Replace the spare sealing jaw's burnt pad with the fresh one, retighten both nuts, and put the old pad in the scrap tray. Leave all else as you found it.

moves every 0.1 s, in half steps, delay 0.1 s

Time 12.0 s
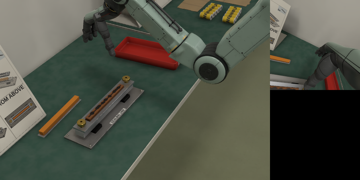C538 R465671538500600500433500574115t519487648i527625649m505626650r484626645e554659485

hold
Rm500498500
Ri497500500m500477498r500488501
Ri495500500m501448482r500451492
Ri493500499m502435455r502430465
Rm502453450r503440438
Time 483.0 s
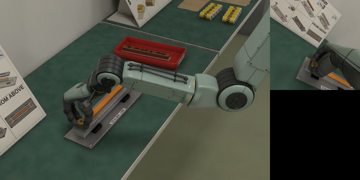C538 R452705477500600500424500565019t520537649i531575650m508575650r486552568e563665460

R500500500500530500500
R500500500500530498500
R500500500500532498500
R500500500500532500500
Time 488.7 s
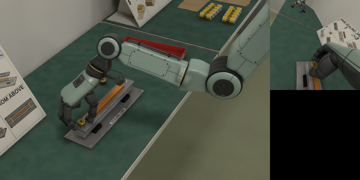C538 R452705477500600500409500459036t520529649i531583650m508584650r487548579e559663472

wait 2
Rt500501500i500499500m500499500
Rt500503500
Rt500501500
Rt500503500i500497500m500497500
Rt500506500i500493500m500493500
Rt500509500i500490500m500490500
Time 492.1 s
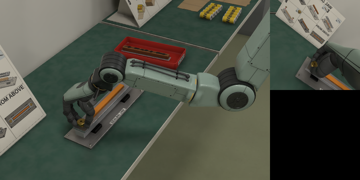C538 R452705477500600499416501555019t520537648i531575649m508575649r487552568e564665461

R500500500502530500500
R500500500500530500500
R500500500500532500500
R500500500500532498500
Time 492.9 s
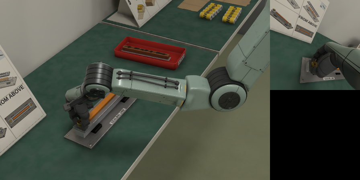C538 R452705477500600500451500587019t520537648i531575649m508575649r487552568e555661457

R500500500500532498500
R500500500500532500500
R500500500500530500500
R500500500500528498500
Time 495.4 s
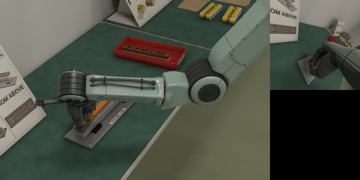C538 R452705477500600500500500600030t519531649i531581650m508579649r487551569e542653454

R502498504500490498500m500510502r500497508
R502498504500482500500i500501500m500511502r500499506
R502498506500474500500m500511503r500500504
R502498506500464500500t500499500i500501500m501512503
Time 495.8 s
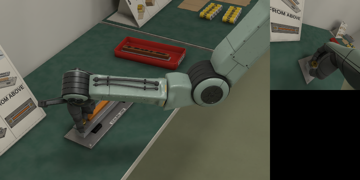C538 R452704476501600499487501599034t519529649i531583650m508581648r487549578e545655454

R502498506500456500500
R504500506502450500500i500501500m501512502
R504502504500448500500
R500500500500448502500m499495499
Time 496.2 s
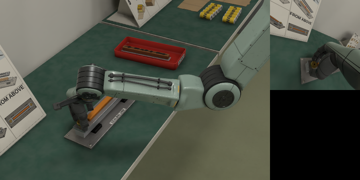C538 R452704477501600500453501588041t519528649i531584650m509594651r487549579e555661457

R500498500500448502500m499492499
R500500500500448502500t501502500m499497499
R502500500500450502500t500499500i500501500m500496499
R502500500498450502500
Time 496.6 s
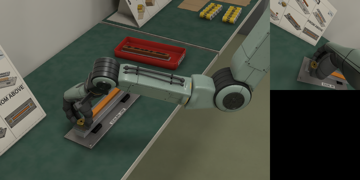C538 R452704477501600501422500563038t519529649i531584650m508588650r487549579e563665460

R500500502498448500500
R500500502500448500500m500499500
R500500500500448502500i500499500
R500500500498448502500t500501500i500501500
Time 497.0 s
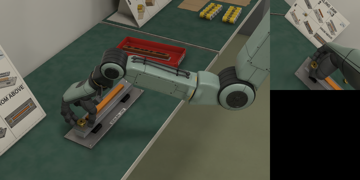C538 R452704477500600501404500527038t519527649i531585650m508585650r487549579e566666464

R502500502498450500500t501505499i499499500m500498500
R500500502498450500500t500501500i500499500m500499500
R500500502498448500500t500503500m500499500
R500500502498452500500t500499500i500501500
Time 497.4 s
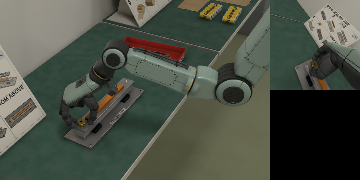C538 R453704477500600500401500488035t519530648i531584650m508583650r487549579e564665468

R500502500498458500500t500499500i500499500
R500500500500466500500
R500500500500476500500
R500500502498484500500
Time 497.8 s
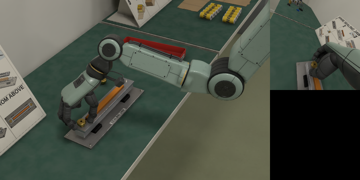C538 R453705477500600500407500462035t519529648i531583650m508583650r487549579e560663471

hold
R500500500
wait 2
Ri500501500
Rt500503500i500499500m500498500
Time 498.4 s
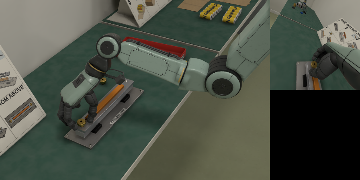C538 R452705477500600499409500459035t519529648i531583650m508583650r487549579e559663472

R500502498502500500500t500500501i500501500m500499500
Rt500503500i500497500m500497500
Rt500505500i500494500m500494500
Ri500490500m500491500
Rt500504500i500494500m500495500
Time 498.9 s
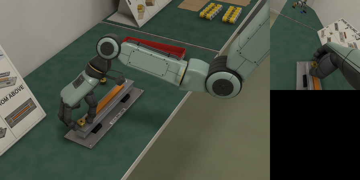C538 R452705477500600500409500459027t519533649i531579650m508578650r487549579e559663472

Rt500501500i500496500m500499500
R500500502500502500500i499500500m500499500
R500500502500506500500t500506498i499498499m500496498r500500499
R500500500500510500500t501510498i499496499m500494498r500500496
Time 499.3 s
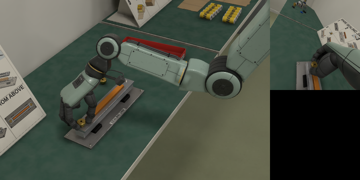C538 R452705477500600500408500460023t520534649i531575650m508576650r487549579e560663472

R500500500500514500500t501507498i500497499m500496498
R500500500500518500500t501507498i500497499r500500496
R500500500500522500500m500496499r500500497
R500500500500526500500t500508498i499497499r500500497
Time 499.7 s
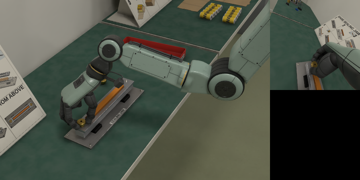C538 R452705477500600500404500472021t520535648i531575649m508575650r487549575e562664470

R500502500500530500500r500501497
R500502500500532500500m499495498r500501497
R500500500500530500500t501508498i499496499r500501497
R500500498502528500500r500501497
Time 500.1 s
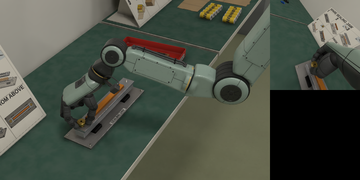C538 R452705477500600500400500494021t519535648i531575649m508575650r487550571e565665467

R500500500502520500500t501509498
R500500500500512500500r500501498
R500500500500510500500r500501499
R500500500500510500500
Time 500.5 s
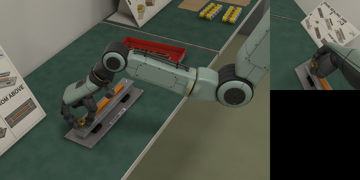C538 R452705477500600500400500508020t519535648i530574649m507575650r487551568e566666466

R500500500500510500500
R500500500500514500500t501510498m500495498
R502500500500522500500
R502500500500528500500
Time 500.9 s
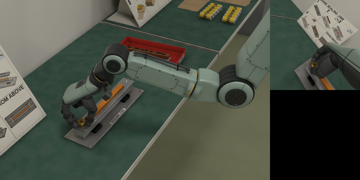C538 R452705477500600500402500519020t519536648i530574649m508575649r487551568e566666465

R500500500500532500500i500495499m500494498
R500500500502532498500
R500500500502530498500
R500500500500528500500
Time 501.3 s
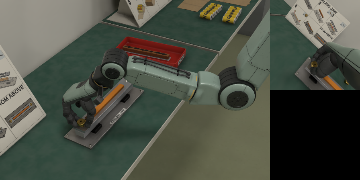C538 R452705477500600500409500541020t519536648i531574650m508575650r487551568e565666462

R500500500500520500500
R500500500500512500500
R500500500500510500500
R500500500500510500500
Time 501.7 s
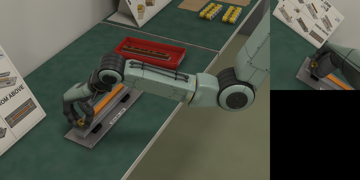C538 R452705477500600500416500554020t519536648i531574650m508575650r487551568e564666461

R500500498500510500500
R500500500500514500500
R500500500500522500500
R500500500502528498500
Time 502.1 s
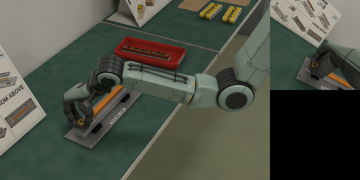C538 R452705477500600500422500562020t519536648i531574650m508575650r487551568e563665460

R500500500502530498500
R500500500500532500500
R500500500500532500500
R502500500500532500500
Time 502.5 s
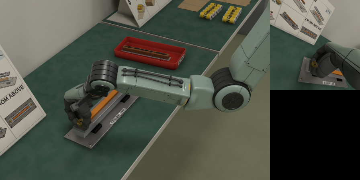C538 R452705477500600500439500579020t519536648i531574650m508575650r487551568e558663458

R502500500500532500500
R502500498500530498500
R500500498500530498500
R500500500500532500500
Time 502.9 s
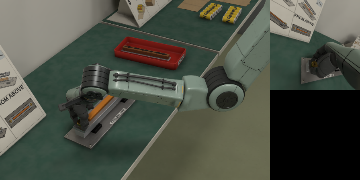C538 R452705477500600500459500591020t519536648i531574650m508575650r487551568e553660456

R500500498500532500500
R500500498500530498500
R500500500500528498500
R502500500500524500500
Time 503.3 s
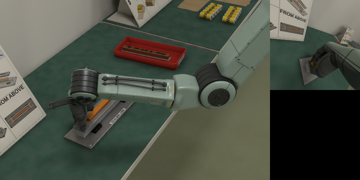C538 R452705477500600500482500598020t519536648i531574650m508575650r487552568e546656455

R502500500500522500500
R500500500500518498500
R500500500500512498500
R502500500498508500500
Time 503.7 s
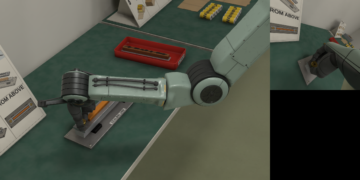C538 R452705477501600501497499600020t519536648i531574650m508575650r487552568e542653454

hold
R500500500500502500500t502510497i498494498m500495498
hold
hold
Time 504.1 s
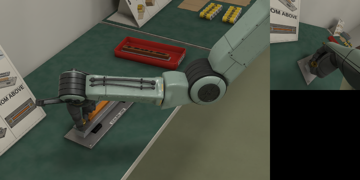C538 R452705477501600500500500600020t519536648i531574650m508575650r487552568e542652454

Rt501506499i499497499m500497499
Rt500501500i500499500m500499500
R500498498t500499500i501500500m500501500
Ri500501500
Rt500499500m500501500
Rt500499500i500501500m500502500
Rt500496500i500504500m500504500
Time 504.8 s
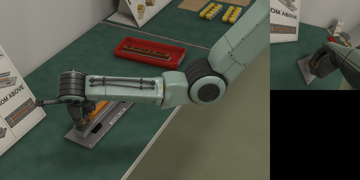C538 R452705477501600500500500600023t519534648i531577650m508577650r487551568e542652454

Rt500497500m500505500
Rm500505500
hold
Rt500498500i500502500m500506501r500499502
R502498502i500503500m500507501r500498506
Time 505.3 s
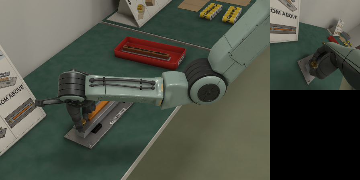C538 R452705476500600500500500600030t519531648i531581650m508579649r487551568e542652454

R502496504500498500500m500508501r500499506
R502498504500490500500m500508501r500499507
R502498504500482500500t501499500m501509502r500499506
R502498504500474500500m501510503r500499505
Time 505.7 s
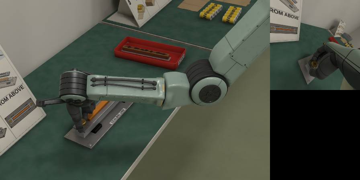C538 R452704476501600500493500600033t519530648i531583650m508581648r487549576e544654454

R502500506500464500500t500499500i499501500m501510503r500499503
R502504504500456500500m500508502
R502504502500450500500t500499500
R502504502500448500500m500502501
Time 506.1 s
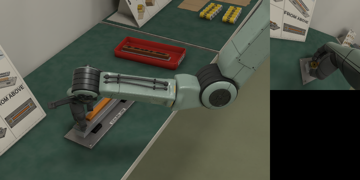C538 R452704477501600500462500592040t519529648i530584650m508591651r487548579e552660456

R502500500500448502500m500495499
R502500500500448502500m500494499
R502500500500448502500t500499500i500501500
R500500500498450500500
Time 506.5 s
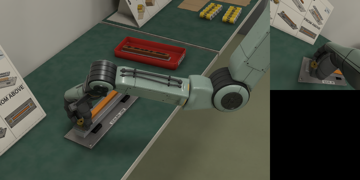C538 R452704477501600501429500570038t519528648i530584650m508586650r487548579e561664459

R500500502498450500500m500499500
R500500502500448502500
R502502500500448502500
R502500500498450500500i500499500
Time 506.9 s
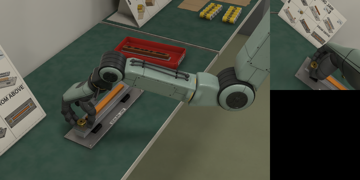C538 R452705477501600501407500537038t519528648i530585650m508585650r487548579e566666463

R500498502498450500500m500499500
R500500502498448500500t500504499i500497499m500497499r500500499
R500502502498448500500t500501501i500499500m500499500r500500501
R500500502498450502500t500502500i500498500m500498500r500501500
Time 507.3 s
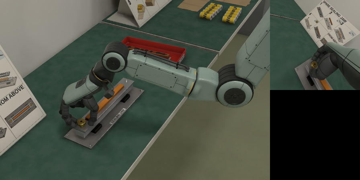C538 R452705477501600501400501498034t519530648i530583650m508583649r487548579e565666467

R500500502498452500500t500498500i500501500m500501500r500500501
R502502500500458500500t500499500
R500500500500466500500m500501500
R500500500498476500500
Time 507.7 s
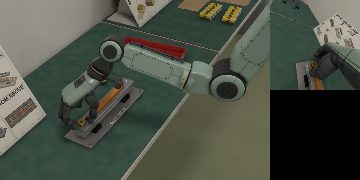C538 R453705477500600501406500466036t519528648i530584650m508584650r487548580e561663471

R500500502498484500500t500501500
hold
R500500500
hold
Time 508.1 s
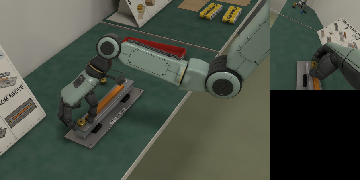C538 R453705477500600500409500460036t519529649i530584650m508584650r487548580e559663472

hold
Rt500501500i500498500m500498500
Rt500503500i500499500r500500499
Rt500500501i500501500m500499500r500500499
Rt500503500i500498500m500497500r500501500
Rt500506500i500494500m500494500r500500501
Ri500490500m500491500
Rt500505500i500491500m500495500
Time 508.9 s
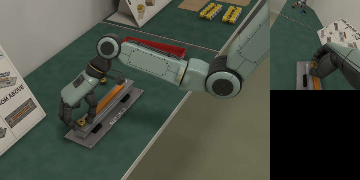C538 R452705477500600500408500460026t519534649i530579650m508578650r487549580e559663472

Rt500499500i500496500m499500500
Rt500504499i500500499m500498499r500500499
Rt501508498i499499499m500496499r500500496
Rt501506498i500500499m500497499
R500500500500504500500i500498500r500500496
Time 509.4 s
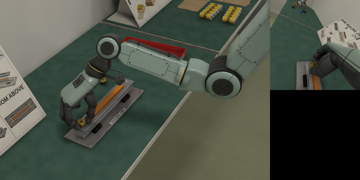C538 R452705477500600500408500460021t520536649i530577650m508576650r487548578e559663472

R500500498500510500500t500506498i500497499m500497498r500500497
R500500498500514500500r500500497
R500500500500518500500t501507499i499497499m500496499r500500497
R500500500500524500500r500501497
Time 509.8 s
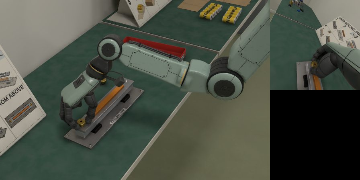C538 R452705477500600500405500468021t519536648i531576649m508576649r487548574e561664471

R500500500502526500500r500501497
R500500500502528500500r500501497
R500500500500532500500
R500500500500532500500t502508498r500501498
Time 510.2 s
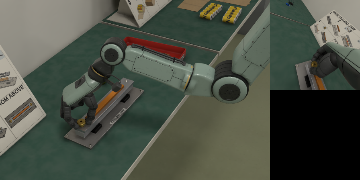C538 R452705477500600500401500488021t519536648i530576649m508575650r487550570e564665468

R500502498500530500500
R500502498500530500500
R500502498502532500500t502509498i500496499m500496498r500501499
R500502498502532500500t502510498m500495498
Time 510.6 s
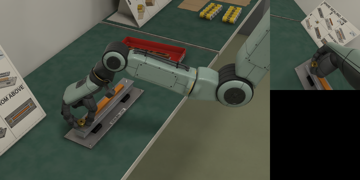C538 R452705477500600500401500512020t519536648i530576649m508575650r487550568e566666465

R500500498500530500500
R500500498500530500500i499496499
R500500498500532500500
R500500500500532498500
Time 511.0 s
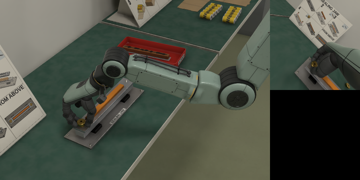C538 R452705477500600500407500536020t519537649i531575649m508575650r487551568e566666463

R500500500500530498500
R498500498502530500500
R500500498502532500500
R500500498500532500500
